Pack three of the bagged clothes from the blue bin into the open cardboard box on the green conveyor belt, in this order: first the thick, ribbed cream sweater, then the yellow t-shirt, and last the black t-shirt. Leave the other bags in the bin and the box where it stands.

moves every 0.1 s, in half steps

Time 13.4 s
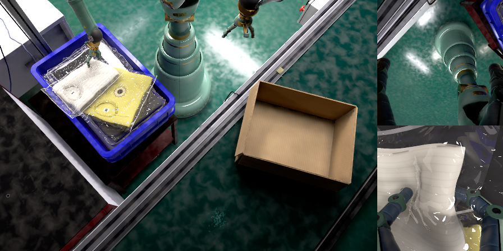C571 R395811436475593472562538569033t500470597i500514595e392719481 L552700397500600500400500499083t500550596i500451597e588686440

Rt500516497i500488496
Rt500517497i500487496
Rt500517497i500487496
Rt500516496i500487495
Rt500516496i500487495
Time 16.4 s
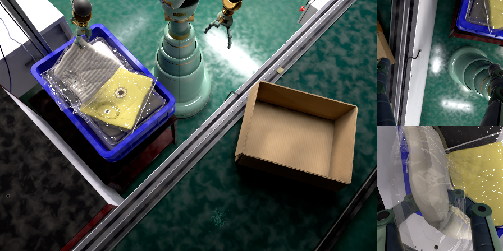C571 R403751422478592467555539574005t500485596i500501593e394710496 L533702396478592469424504564083t500550596i500451597e591687442

R552414462493486496500i500487493 L475506500482534504500
R561420459491484494500 L473504499482534504500
R569424459490482493500t500513495 L473504499483534506500
R576430460489480492500i500486492 L473504502482534507500
R583436461489480492500 L473504502480532506500
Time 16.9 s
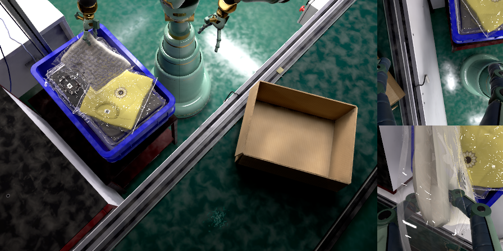C571 R420730410490590457544543579004t500486596i500502594e392711478 L525704395463585463447514584083t500550596i500451597e592691441

R590446463490478490500 L473504502482532504500
R596456463490476490500 L473504502482534504500
R599464466490474487500i500486492 L473504502482534504500
R599472468490472487500 L475504500482534504500
R600480470490472487500t500513494 L475506500482534507500
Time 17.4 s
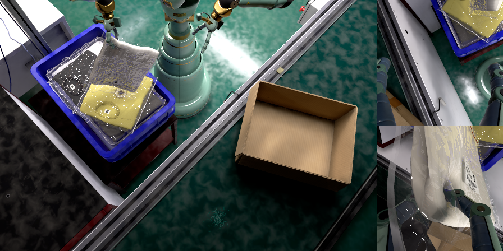C571 R446719399510586450530546584004t500486596i500501594e397710455 L517705395448577463475528593083t500550596i500451597e592695438

R599484471491472486500e534492435 L472506500482534507500
R592488476491474486500e532496442 L472506500482532504500
R581488481491476489500e532502448 L472504500482532504500
R564492484493480490500e528500460 L469506497480534506500
R549496487496486493500e521504467 L463512495482532504500
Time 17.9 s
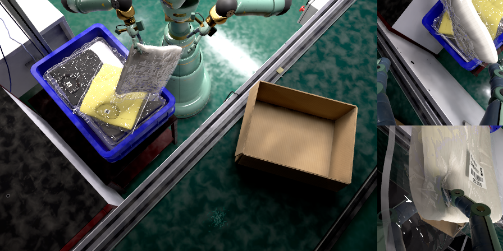C571 R470716392531580449516549586004t500487596i500501594e405709440 L509707394433568469503544590083t500550596i500451597e590700435

R528496494e514502480 L445534488487526504500
R508496500499498499500 L431554479492518503500
L429558478e449518458
L436552482e455512466
L449542486e457510472
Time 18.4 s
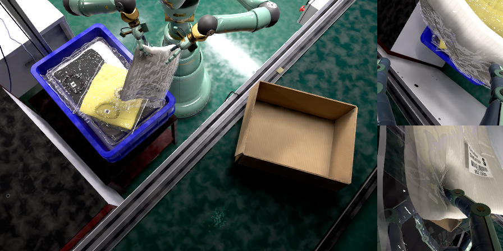C571 R473716391534579449514550586003t500487596i500502594e407709438 L492720389428564474514550586083t500550596i500451597e579705425

L463532489
L482518496
Ri500485491
Lt500498501
L501498501
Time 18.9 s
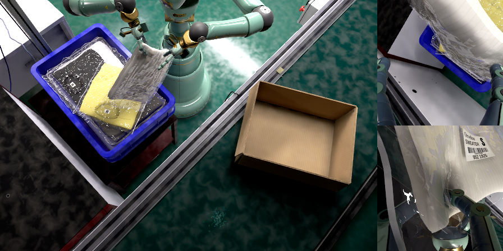C571 R473716391534579449514550586002t500488595i500502594e407709438 L487724387428564474514550586083t500551596i500451597e575706422

hold
hold
hold
R501498504 L501498504
L503498506
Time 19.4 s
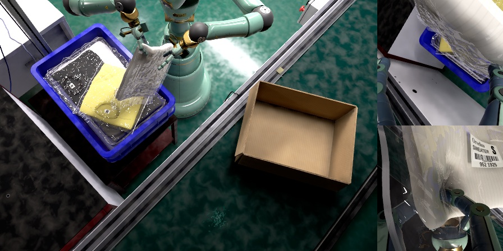C571 R473716391534579449514550586002t500488595i500501594e407709438 L487724387428564474514550586083t500549597i500451597e575706422

L501498504
hold
Lt500499500
hold
hold
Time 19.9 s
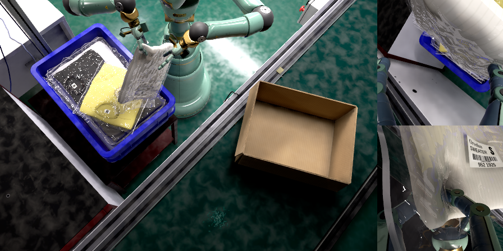C571 R473716391534579449514550586002t500488595i500501594e407709438 L487724387428564474514550586083t500549597i500451597e575706422

hold
hold
Li500501500
Lt500491500i500512500
Lt500488500
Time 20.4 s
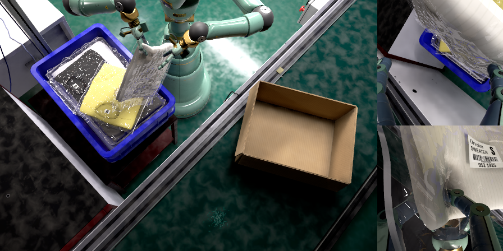C571 R473716391534579449514550586002t500488595i500501594e407709438 L487724387428564474514550586082t500547597i500454597e575706422

Lt500489500i500511500
Lt500491500i500510500
Lt500492500i500511500
Lt500493500i500511500
Lt500493500i500511500
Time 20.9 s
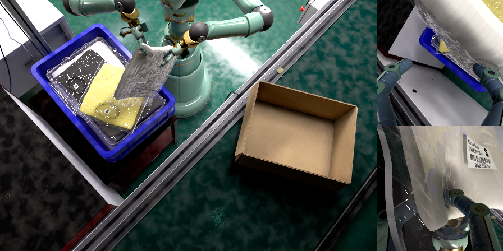C571 R473716391534579449514550586002t500488595i500501594e407709438 L487724387428564474514550586052t500534596i500472597e575706422

Lt500492500i500512500
Lt500491500i500512500
Lt500490500i500506500
Lt500491500i500506500
Lt500488500
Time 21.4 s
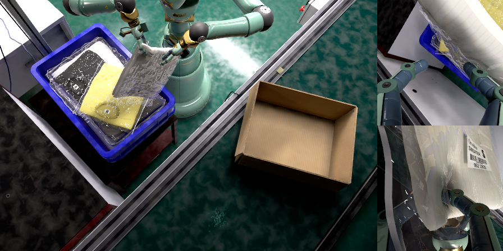C571 R473716391534579449514550586002t500488595i500501594e407709438 L487724387428564474514550586030t500525597i500485597e575706422

Lt500488500
R504498504 Lt500495499i500508498
Lt500485494i500524488
R503498503 Lt500493498i500507497
Lt500484494i500514492
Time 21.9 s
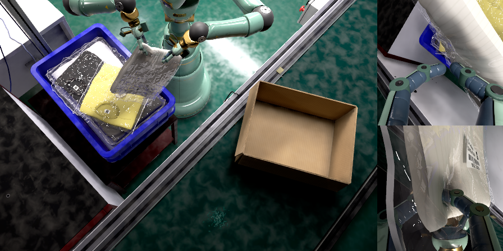C571 R473716391534579449514550586002t500488595i500501594e407709438 L487724387428564474514550586000t500513595i500502591e575706423

Lt500500502i500486506
Lt500501502i500487505
hold
Lt500500501
Lt500498500
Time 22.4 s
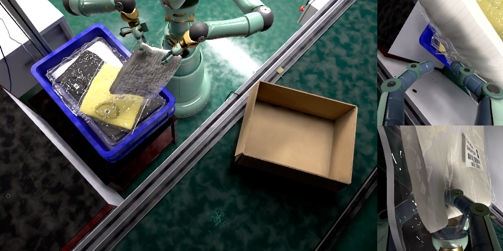C571 R473716391534579449514550586001t500488595i500501594e407709438 L487724387428564474514550586015t500515598i500490596e575706422

Lt500492499i500504500
Lt500491498
Lt500491498
Lt500492499i500504500
Lt500493499i500504500
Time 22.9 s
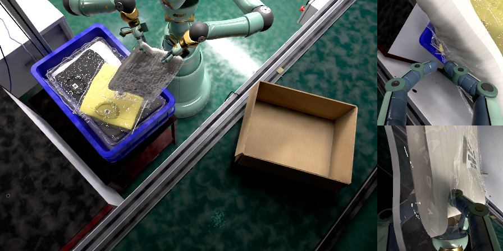C571 R473716391534579449514550586000t500488595i500500594e407709438 L487724387428564474514550586004t500508597i500493596e576706423

Lt500493499i500504500
Lt500493499i500505500
Lt500493499i500505500
Rt500510496 Lt500493499i500506500
Ri500485490 Lt500495498i500505499
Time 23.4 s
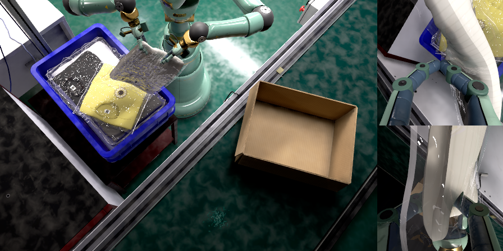C571 R473716391534579449514550586000t500490594i500501595e407709438 L487724387428564474514550586000t500504598i500496598e575706423

Lt500489495i500512494
Ri500484490 Lt500483490i500521487
Lt500477485i500528479
Li500528479
hold
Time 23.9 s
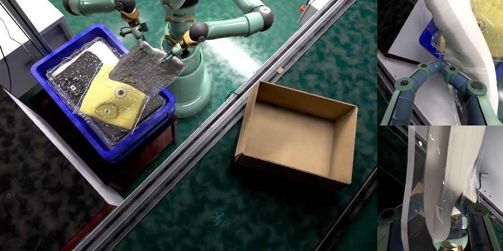C571 R473716391534579449514550586000t500492594i500501595e407709438 L487724387428564474514550586000t500502598i500497598e575706422

hold
hold
Rt500508497
hold
hold
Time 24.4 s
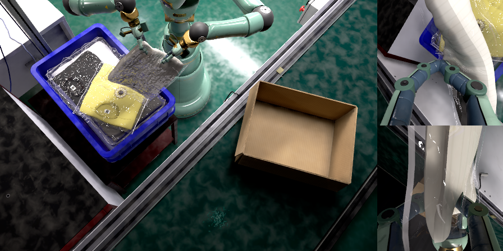C571 R473716391534579449514550586000t500492594i500501595e407709438 L487724387428564474514550586000t500502598i500497598e575706422

hold
hold
hold
hold
hold
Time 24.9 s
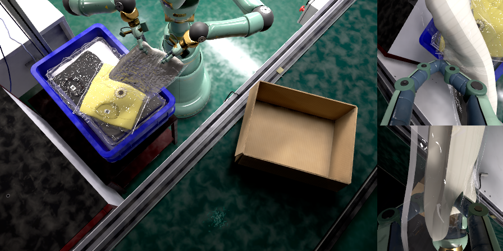C571 R473716391534579449514550586000t500492594i500501595e407709438 L487724387428564474514550586000t500502598i500497598e575706423

hold
Rt500509496
hold
hold
L506492506
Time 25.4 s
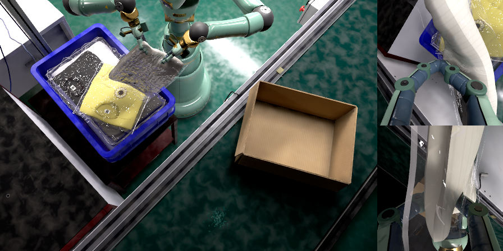C571 R473716391534579449514550586000t500492594i500501595e407709438 L487724387428564474514550586000t500502598i500497598e575706423

L516484510
L527472510
L534462508
L527468504
L511484503
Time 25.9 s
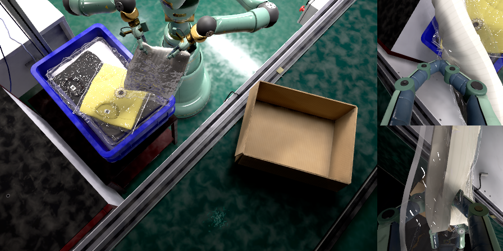C571 R473716392534579449514550586000t500492594i500502595e407709438 L493718388428564474514550586000t500502598i500497598e580705425

Ri500483489 L503494503
hold
hold
hold
L520480511t500479486i500527480
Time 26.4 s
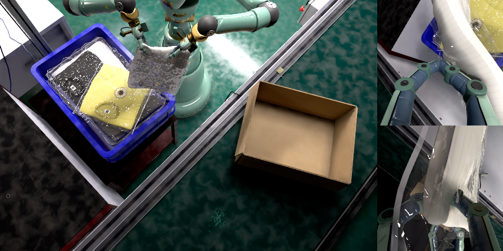C571 R473716391534579449514550586000t500491594i500501595e407709438 L493718388428564474514550586000t500502598i500497598e580704426

L540464520t500492496i500514492
L547464524t500523504i500481504
L544470527t500542500i500456500
L535480530t500542498i500454499
L524488530t500528494
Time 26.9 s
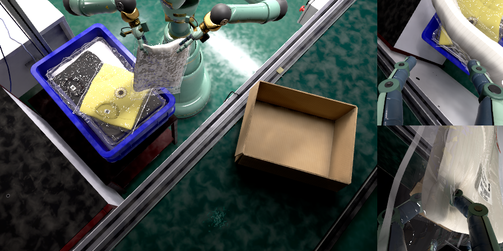C571 R473716391534579449514550586000t500491594i500500595e407709438 L504710394428564474514550586062t500538600i500465601e588703432

L513494518t500512496
L504498507
Ri500484490 Lt500501500i500498499
hold
hold
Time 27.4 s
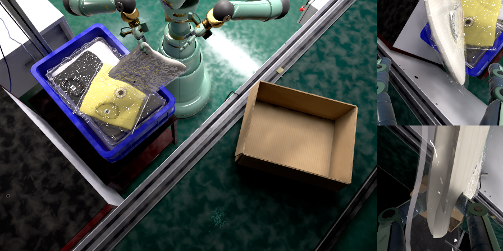C571 R473716391534579449514550586000t500492594i500501595e407709438 L505709396428564474514550586083t500550596i500451597e590703434

hold
Rt500508497
hold
hold
Ri500482489
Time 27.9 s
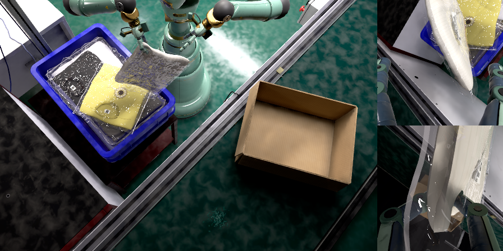C571 R473716391534579449514550586000t500494594i500501596e407709438 L505709396428564474514550586083t500550597i500451597e590703434

Rt500508497
hold
Ri500481488
hold
hold
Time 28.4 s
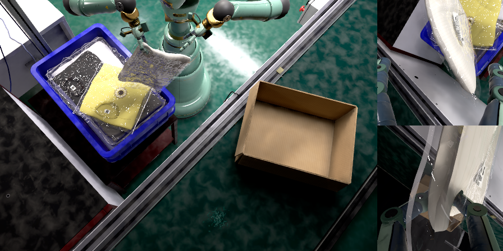C571 R473716391534579449514550586000t500494594i500502596e407709438 L505709396428564474514550586083t500550597i500451597e590703434

Rt500509496 L489508506503492500500
L473518507507484501500
L460526506510478501500e477484483
Ri500480487 L453532504511476500500e469482478
L452536500508480500500e463494472
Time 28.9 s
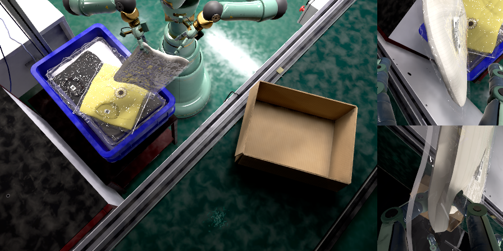C571 R473716391534579449514550586000t500494594i500502596e407709438 L498715397432566468500544590083t500550597i500451597e585700430

L452540495506488500500
L458538489503494500500
L465532487
L473526490
L480520492
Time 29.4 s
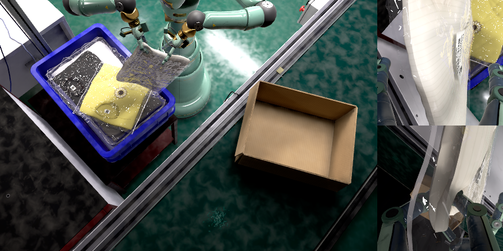C571 R473716391534579449514550586000t500495594i500502596e407709438 L487725393434567466495541591083t500550597i500451597e576702424

L490512496
hold
hold
hold
hold
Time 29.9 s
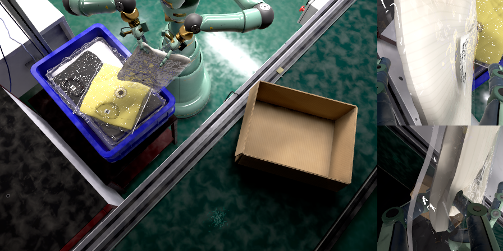C571 R473716391534579449514550586000t500495594i500502596e407709438 L485726393434567466495541591083t500550597i500451597e575703423

hold
Lt500499500i500501500
Lt500495500i500505500
hold
Lt500496500i500504500
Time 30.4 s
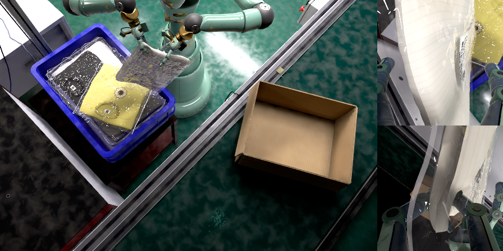C571 R473716391534579449514550586000t500496593i500501596e407709438 L485726393434567466495541591080t500546597i500455597e575703423

Lt500496500i500504500
Li500504500
Lt500497500
Lt500497499i500503499
Li500503499
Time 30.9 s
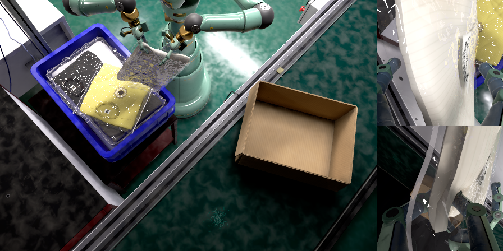C571 R473716391534579449514550586000t500495594i500501596e407709438 L485726393434567466495541591069t500540597i500461597e575703423

Lt500497500i500504500
Lt500497500i500505500
Lt500497500i500505500
Lt500497500i500505500
Lt500497500i500505500
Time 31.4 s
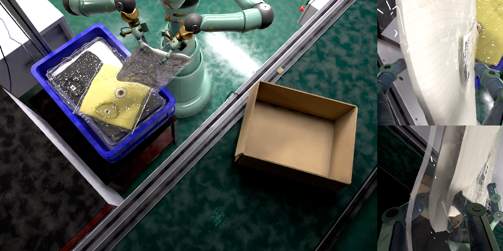C571 R473716391534579449514550586000t500495594i500501596e407709438 L485726393434567466495541591058t500536596i500467597e575703423

Lt500497500i500505500
Lt500497500i500505500
Lt500497500i500505500
Lt500497500i500505500
Lt500497500i500505500
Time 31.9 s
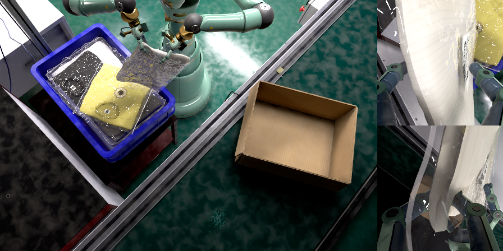C571 R473716391534579449514550586000t500495594i500501596e407709438 L485726393434567466495541591046t500531596i500474597e575703423

Lt500497500i500505500
Lt500497500i500505500
Lt500496500i500505500
Lt500495500i500505500
Lt500495500i500505500
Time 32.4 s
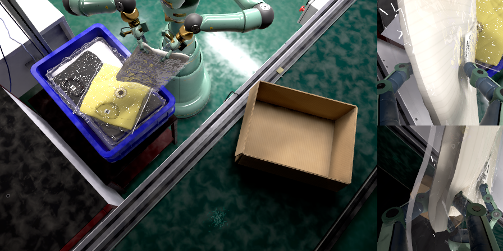C571 R473716391534579449514550586000t500495594i500501596e407709438 L485726393434567466495541591035t500526596i500480597e575703423

Lt500495500i500505500
Lt500495500i500506500
Lt500495500
Lt500495500i500506500
Lt500495500i500507499
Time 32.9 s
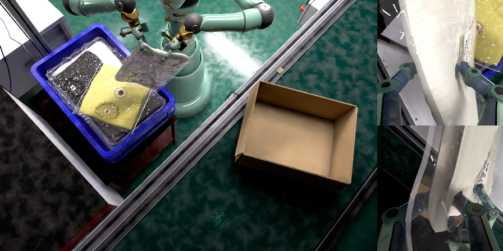C571 R473716391534579449514550586000t500495594i500501596e407709438 L485726393434567466495541591026t500520597i500483598e575703423

Lt500494500i500507499
Lt500494500i500508499
Lt500494499i500508499
Lt500493499i500508499
Lt500493499i500509499
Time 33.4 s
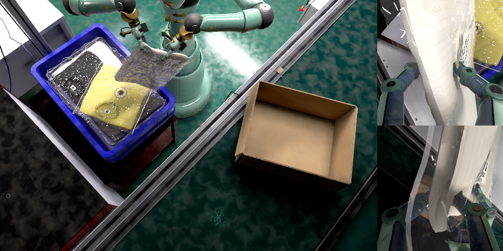C571 R473716391534579449514550586000t500495594i500501596e407709438 L485726393434567466495541591018t500516597i500487598e575703423

hold
Lt500493499i500504498
Lt500491497i500515494
Lt500484493i500525487
Lt500480489i500531480
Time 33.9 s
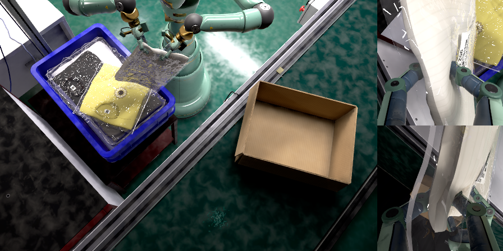C571 R473716391534579449514550586000t500495594i500501596e407709438 L485726393434567466495541591006t500510596i500493597e575703423

Lt500483491i500527483
hold
hold
hold
hold
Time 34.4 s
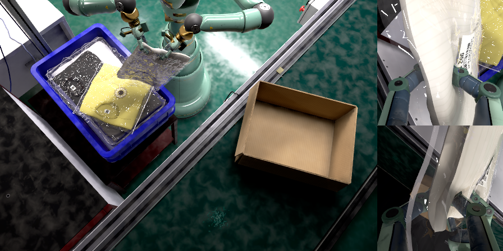C571 R473716391534579449514550586000t500494594i500500596e407709438 L485726393434567466495541591001t500508595i500496596e575703423

hold
hold
hold
hold
Ri500482488
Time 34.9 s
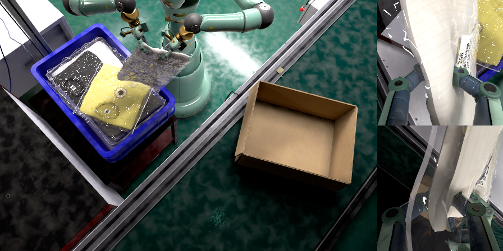C571 R473716391534579449514550586000t500494594i500500596e407709438 L485726393434567466495541591001t500508595i500496596e575703423

Rt500500501i500493497
Rt500477506i500522506
Rt500462503i500545502
Rt500461498i500548498
Rt500473494i500540490
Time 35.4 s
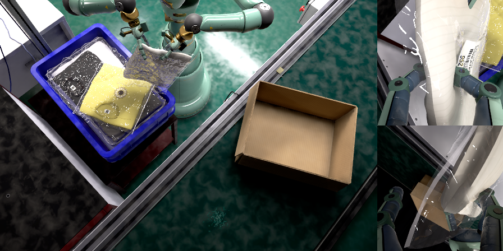C571 R473716391534579449514550586064t500460599i500535601e407709438 L485727393434567466495541591002t500509595i500495596e575703423

Rt500489497i500527489 Lt500485492
Rt500498500i500519490
Ri500513492
Ri500509494
Rt500501500i500507495
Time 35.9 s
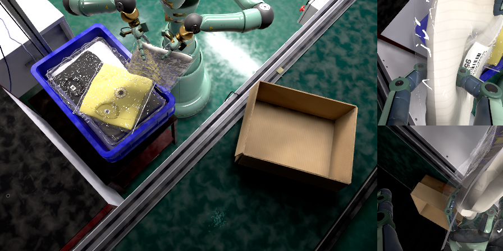C571 R473716391534579448514550585083t500450597i500556594e407709438 L485727393434567466495541591003t500510595i500496596e575703423

R496490510i500505496
R487480516i500504497
R477466526i500504498
R473454533i500504498 Lt500483491
R480464526i500505498 L501498501
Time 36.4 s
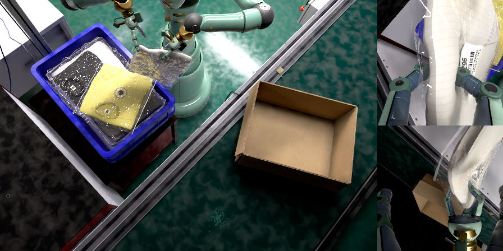C571 R468709396534579448514550585083t500450596i500557593e405707442 L485727393434567466495541591002t500510595i500496596e575703423

Ri500496502
Ri500493504
hold
Ri500496502
hold
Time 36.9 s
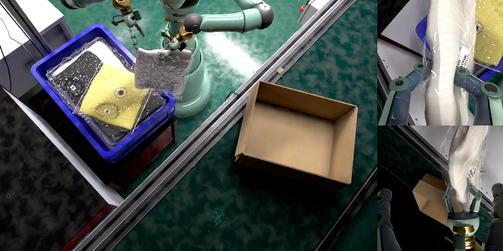C571 R468708397534579449514550586083t500450596i500551596e404706442 L485727392434567466495541591003t500509595i500496596e575703423

hold
Ri500499500
hold
hold
hold
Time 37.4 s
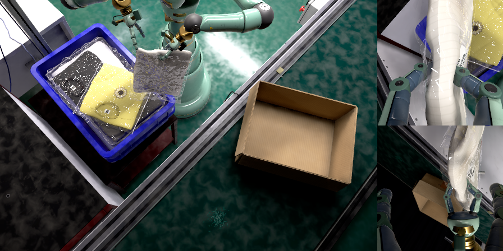C571 R468708397534579449514550586083t500450596i500549597e404706442 L485727392434567466495541591003t500509595i500496596e575703423

hold
Li500523483
hold
hold
R473492510
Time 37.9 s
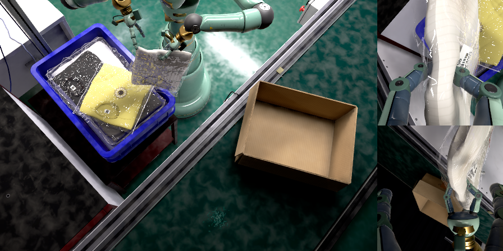C571 R467708397534579449514550586083t500450596i500549597e404706442 L485727392434567466495541591003t500509595i500496596e575703423

R446490517 L503494503499498501500
R432502520504506501500 L508476503499496501500
R428518519507514504500 L517454500497494500500
R428530516510518507500 L527432496496492501500
R432538514511520506500 L535418493494490500500
